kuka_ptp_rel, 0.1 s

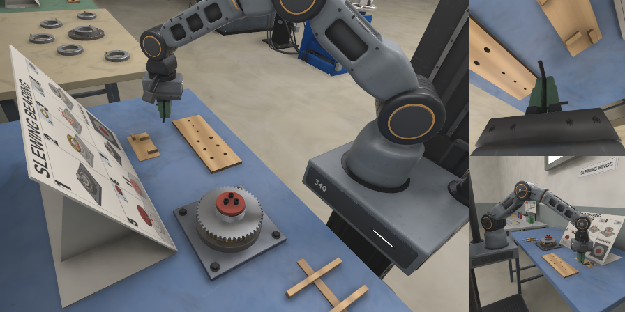R joints 53 49 74 0 58 -112, 402 -448 62, 0 0 -100, 86 -50 0, 5. Torso joints 505. Base. Camera 652 214 482, -47 -61 -63, -83 55 8

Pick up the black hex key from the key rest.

PTP_REL {A1 1.24, A2 -0.12, A3 0.38, A4 0.10, A5 -0.29, A6 2.79}
GRIP(0.0)
